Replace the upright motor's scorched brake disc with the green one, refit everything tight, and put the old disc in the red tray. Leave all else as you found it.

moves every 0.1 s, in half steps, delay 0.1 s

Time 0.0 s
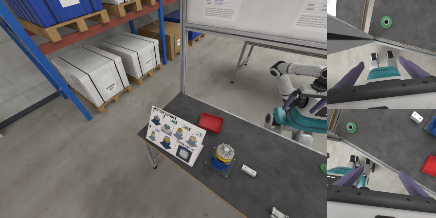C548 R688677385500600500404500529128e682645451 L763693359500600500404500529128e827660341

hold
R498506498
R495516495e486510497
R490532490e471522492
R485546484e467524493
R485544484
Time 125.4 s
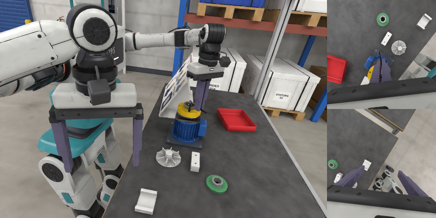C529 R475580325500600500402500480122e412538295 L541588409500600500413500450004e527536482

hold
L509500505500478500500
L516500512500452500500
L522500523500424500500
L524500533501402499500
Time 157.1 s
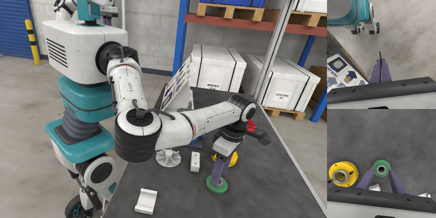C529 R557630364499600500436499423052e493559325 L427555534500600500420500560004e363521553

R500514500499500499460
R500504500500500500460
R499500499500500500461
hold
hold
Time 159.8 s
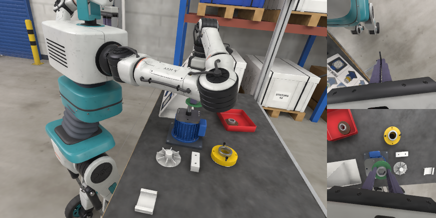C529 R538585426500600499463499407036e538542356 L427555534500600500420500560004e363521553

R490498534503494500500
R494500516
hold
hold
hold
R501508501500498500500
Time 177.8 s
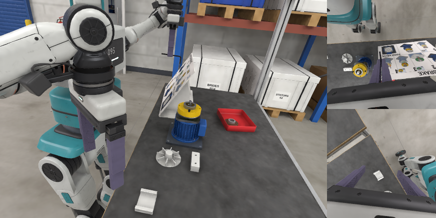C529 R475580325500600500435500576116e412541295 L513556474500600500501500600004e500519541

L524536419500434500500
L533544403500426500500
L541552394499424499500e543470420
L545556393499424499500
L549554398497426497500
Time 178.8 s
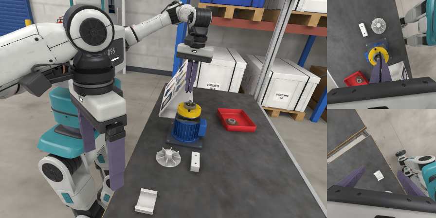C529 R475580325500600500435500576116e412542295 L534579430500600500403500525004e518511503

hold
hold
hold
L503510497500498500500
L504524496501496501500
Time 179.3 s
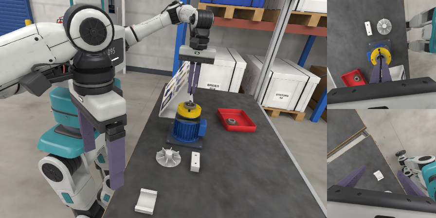C529 R475580325500600500435500576116e412542295 L535580429500600500402500520004e518511502

L506530497501494501500
L506528497500492500500
L503516497
L501504499
hold
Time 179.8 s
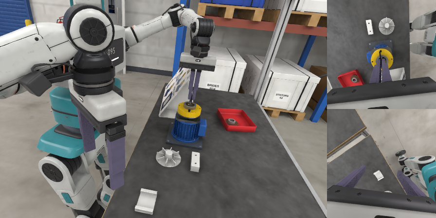C529 R475580325500600500435500576116e412542295 L536585428500600500401500516004e519513501

hold
L499502504500504500500
L498504509500506500500
L497506506500504500500
L499506501500502500500
L500508500
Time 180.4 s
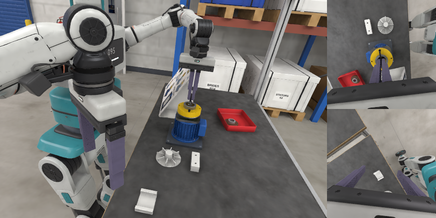C529 R475580325500600500435500576116e412542295 L536587429500600500402500519004e520514502

L500510500
L500508500
L500504500
hold
hold
L492500503499522501500
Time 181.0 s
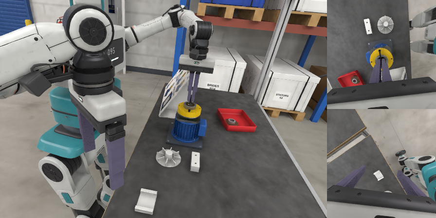C529 R475580325500600500435500576116e412542295 L536588429500600501402500519004e520514502

L481498507499548501500e496500513
L470498516500578500500
L464500525500600500500
L469500534501608501500
L477500541501610501500
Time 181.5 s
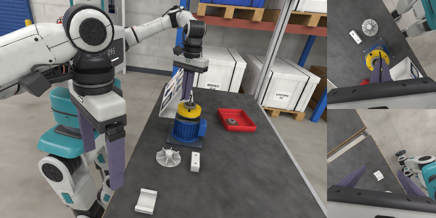C529 R475580325500600500435500576116e412542295 L529588433501600500435501576004e519517509

L487500545501612501500
L495500547501612501500e492520541
L507500546501612501500e489518542
L515500546501612499500
L525500541501612499500
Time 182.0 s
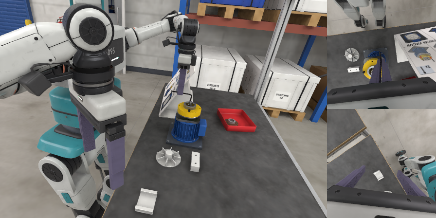C529 R474580325500600500435500576116e412542295 L527588446499600500535501594004e517524522

L533500535501610499500
L541500526500610500500e498518514
L546500517499612499500e500512506
L548502506499612499500e506512497
L548502498500612497500
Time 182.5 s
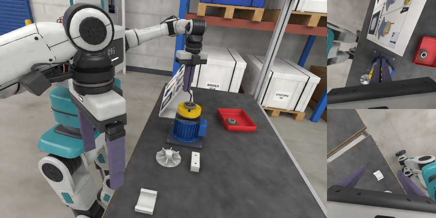C529 R475580325500600500435500576116e412541295 L535588454499600500597501524004e516529525

L547500486500612497500
L544500478499612499500
L538502467499612499500
L531500460499612499500e518500459
L522502455499612499500
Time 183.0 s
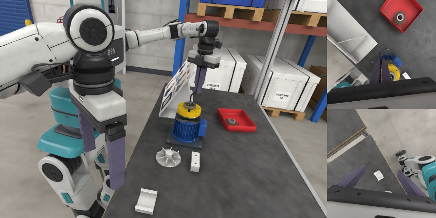C529 R475580325500600500435500576116e412542295 L547588450499600501568501427004e521532519

L512502451497612500500
L502502450499612501500
L492502452499612501500
L482500454497612500500
L472500459497610500500e507500471
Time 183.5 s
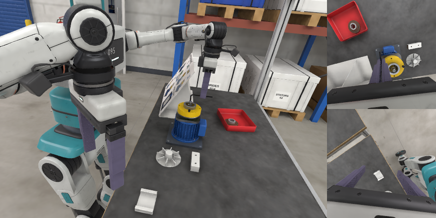C529 R475580325500600500435500576116e412541295 L550588438500600501468501405004e525533507

L470502468500596500500e503498481
L473502479500574500500
L488500492499530501500
L503498500499492501500
L506492503499484501500
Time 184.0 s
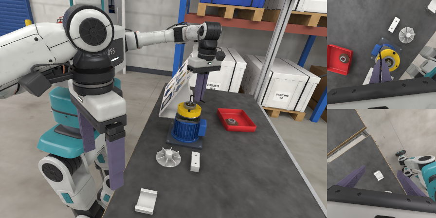C529 R475580325500600500435500576116e412542295 L545588431500600500413500450004e526533502

L504486501500490500500
L507488504500482500500
L512492511500464500500
L520496523500432500500
L523498531500406500500
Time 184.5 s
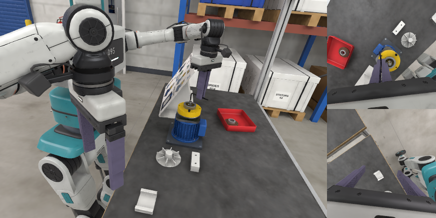C529 R475580325500600500435500576116e412542295 L547585433500600500429500430004e525532504

L519500539500392500500
L512500546500388500500e488490537
L502500548500388500500e484488545
L491500546500386500500
L480500544501386501500
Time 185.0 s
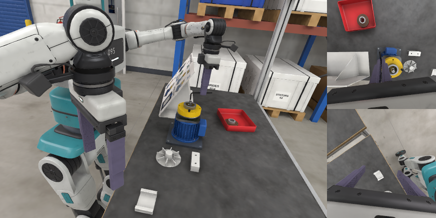C529 R475580325500600500435500576116e412541295 L550585444500600500525500403004e522531515

L471502538501386501500
L465500530501386501500
L459500522500386500500e482490532
L454500512500386500500e483484525
L452500502499386501500e485484519
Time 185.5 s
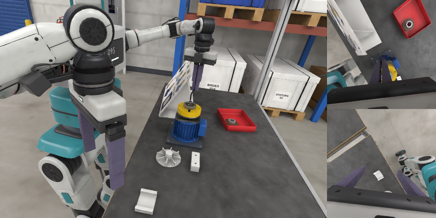C529 R475580325500600500435500576116e412542295 L541585453501600500597499477004e517528524

L453500493499384501500e492484506
L455500484501384501500e497482497
L460500472501386501500e502476483
L466500464500386500500
L475500459500384500500
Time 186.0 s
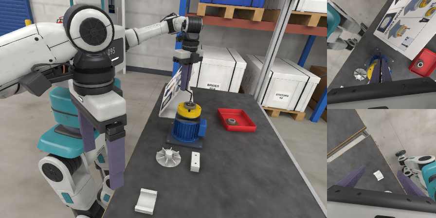C529 R475580325500600500435500576116e412542295 L529586449500600500565500576004e517523521

L484500456499384501500
L495500452500386500500
L504500450500386500500e506470452
L515500454499386499500e502470456
L523500459499388499500e501476460
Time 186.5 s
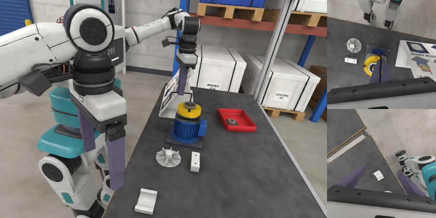C529 R475580325500600500435500576116e412542295 L527586436499600501462499593004e519515509

L527500470500402500500
L524500479500422500500
L514500488499456499500
L506500497
L501500501500498500500
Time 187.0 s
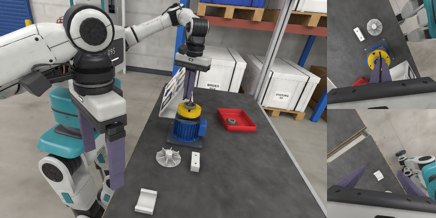C529 R475580325500600500435500576116e412542295 L532586430500600500412500548004e519513503

hold
hold
L502502504501500499500
L503502508
L502504507
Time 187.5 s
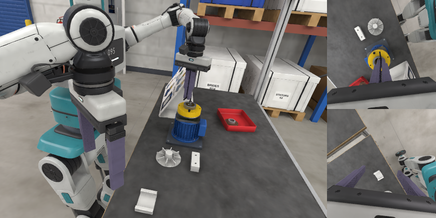C529 R475580325500600500435500576116e412542295 L532586430500600500411500547004e519513504

L500506503
L500508500
L500508500
L500506500
hold
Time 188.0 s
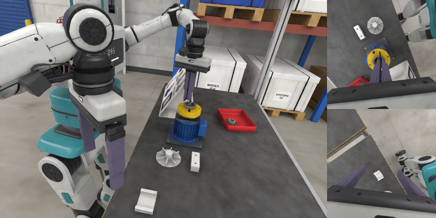C529 R474580325500600500435500576116e412542295 L533587431501600500412500547004e519513504

hold
hold
L492500506500522500500
L482500514500548500500
L476500524500578500500
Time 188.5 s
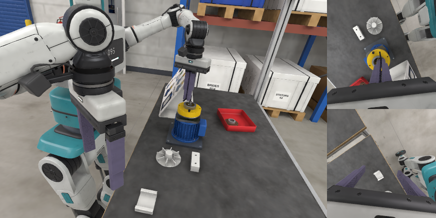C529 R475580325500600500435500576116e412542295 L531588431500600500418500557004e519514506

L474500535501600501500
L480502544503608500500e495518538
L488502546503610500500e494518540
L498500547504610501500e494522540
L508500548503610503500e492526539
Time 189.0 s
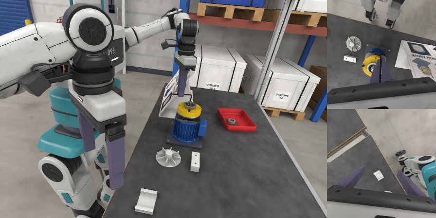C529 R475580325500600500435500576116e412541295 L526588442501600500500500600004e517520518

L519500544501610501500e492526536
L526502540501610499500e493524532
L533502532501612499500e495520520
L540500525503612500500e499518513
L545500516503610500500e504516501
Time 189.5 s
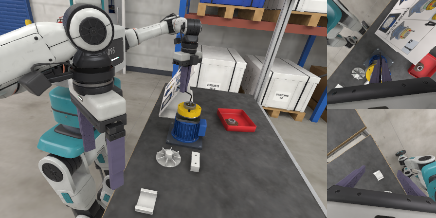C529 R475580325500600500435500576116e412542295 L532588452500600500588500548004e516527526

L547502507501612499500e508516494
L547502496499612499500e511510485
L545502486500612500500
L540500477501612499500
L535500470500612497500
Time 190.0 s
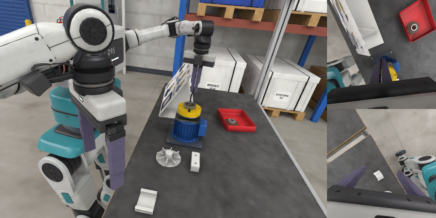C529 R475580325500600500435500576116e412542295 L545588452499600501585501447004e519530520

L526502462499612499500
L519502458499610499500
L509502454499612499500e515500460
L500502452500612500500e512498460
L489502452500612500500e511504464
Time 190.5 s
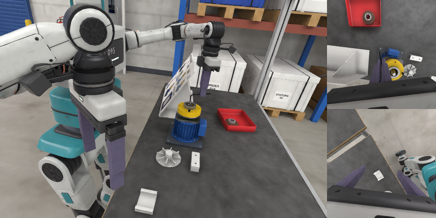C529 R475580325500600500435500576116e412542295 L551588441500600501495501400004e524531509

L479502457499608501500e510506468
L476502467499596501500
L478502477499574501500
L488502492500532500500
L500500503500494500500
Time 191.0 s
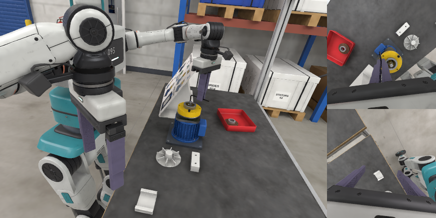C529 R475580325500600500435500576116e412541295 L546588432500600501422501437004e526533503

L503494506499486501500
L502488504500490500500
L505486507500480500500
L509490511500462500500
L515496522500434500500
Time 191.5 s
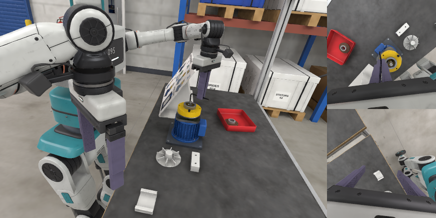C529 R475580325500600500435500576116e412541295 L547586434500600500433500425004e525532504

L517500535500406500500
L512500543500392500500e489490533
L504500547500388500500e485488540
L494498546500388500500
L484500545500386500500
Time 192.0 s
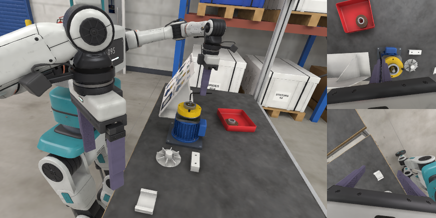C529 R475580325500600500435500576116e412541295 L550586443500600500510500401004e523530512

L474500538500386500500
L466500531500386500500
L460500523500386500500e482486529
L456500516500386500500e482484526
L452500505500386500500e487486518
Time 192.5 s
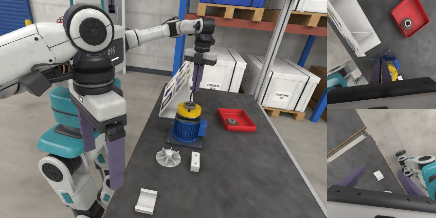C529 R475580325500600500435500576116e412542295 L541586453501600500596499473004e517528524

L453500495499386501500e492486506
L455500484499384501500e496480496
L458502475500384500500
L464500465500386500500
L474500460500386500500
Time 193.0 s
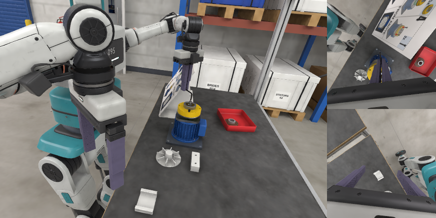C529 R475580325500600500435500576116e412541295 L529586449501600501568499573004e516522522

L482500454499386501500e507470463
L492500452500386500500
L503500452499384499500
L512500454499384499500
L522500458499386499500
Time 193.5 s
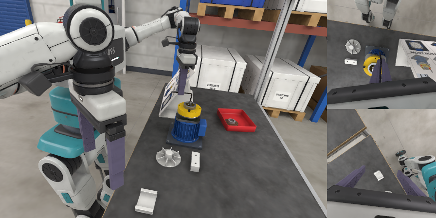C529 R475580325500600500435500576116e412541295 L527586437500600501466499594004e518515510

L529500464500388500500e499474459
L533500473500402500500
L529500483500422497500
L517500491500456497500
hold
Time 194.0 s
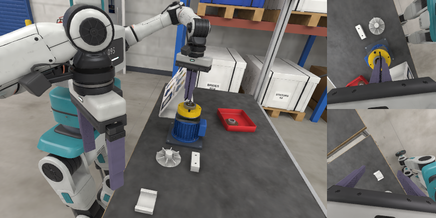C529 R475580325500600500435500576116e412541295 L534586429500600501407500537004e518511502

L500500500500498500500
hold
L500500503
L500502506499502501500
L500502508499504501500
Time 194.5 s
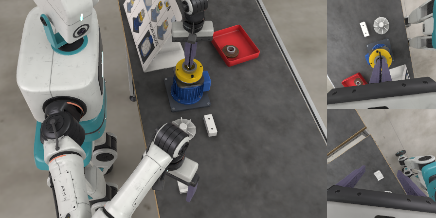C557 R505750350500600500412500548116e458711299 L523756469500600500400500495004e482681531

L498504505
L501506502
L500508500
L500508500
L500508500
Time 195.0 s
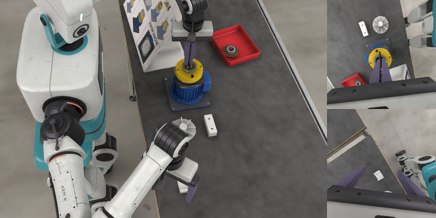C557 R505750350500600500412500548116e458711299 L523757470500600500400500496004e482681532

L500508500
hold
hold
L501498502
L500492500
L500490496
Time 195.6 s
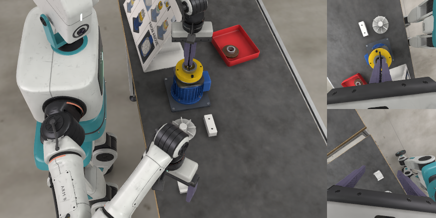C557 R505750350500600500412500548116e458712299 L523757470500600500400500496004e482681532

L501494493
hold
L499500498
hold
L500500500
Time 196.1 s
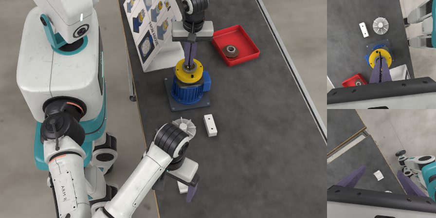C557 R505750350500600500412500548116e458711299 L523756469499600500400499496004e482681531

hold
L501502502499498498500
L500502504
L502504504502498499500
L501506502
L500508500
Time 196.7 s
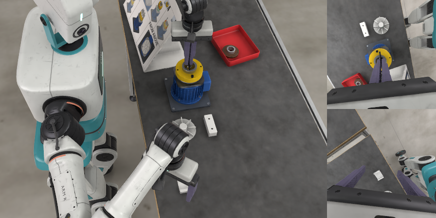C557 R505750350500600500412500548116e458711299 L523757469500600500400500495004e482681532

L500508500
L500508500
L500506500
hold
L500502500
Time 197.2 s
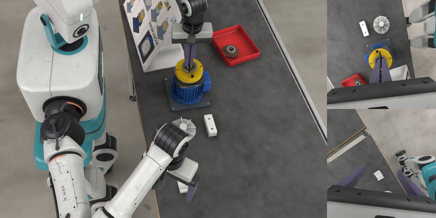C557 R505750350500600500412500548116e458711299 L524758469500600501400501495004e483682532

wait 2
L489500501498522501500
L477498503498548501500
L466500508500576500500
L459500516500600500500
L459500525501608502500
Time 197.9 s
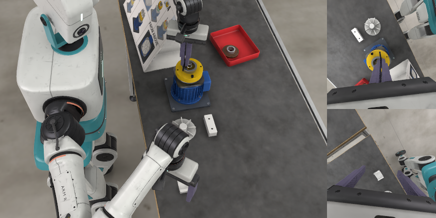C557 R505750350500600500412500548116e457711299 L518758470501600500408501539004e480685537

L465500533501610502500e480518535
L473500540503610501500
L482500545503610501500
L492500547503610501500
L502500548503612501500
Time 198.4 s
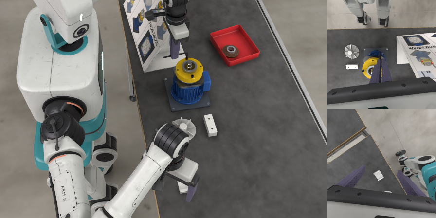C557 R505750350500600500412500548116e458712299 L510758481501600499489501599004e474692548

L512500546502612499500e482520522
L522500543502610499500e488516515
L532500536502610499500e496516509
L538500530502612499500e504516503
L544500520501612497500e512516496
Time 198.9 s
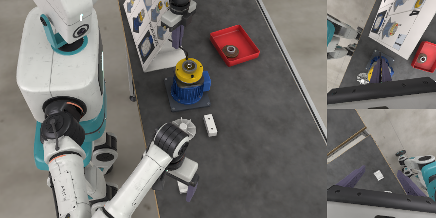C557 R505750350500600500412500548116e458712299 L514758491500600499574501567004e471697553

L546500510501612497500e517510489
L547500501501612497500e524506481
L547500492501612497500e528506477
L544500480499612498500e531506473
L539502471499612498500
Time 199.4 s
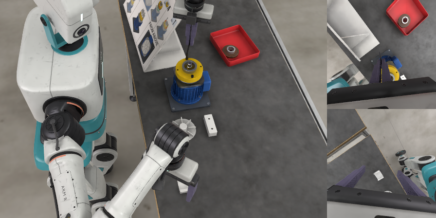C557 R505750350500600500412500548116e458711299 L528758494500600500590500457004e478700547

L533502463499612498500
L525502456499612498500
L514502453500612500500
L504502451500608500500e524500468
L496502457500596500500
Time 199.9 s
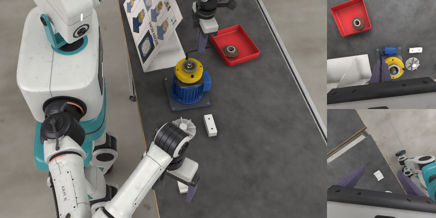C557 R505750350500600500412500548116e458712299 L535758483500600501506501400004e487701538

L492502466500574500500
L495500485498530501500
L501500502498492501500
L501494506498486501500
L500486504500492500500
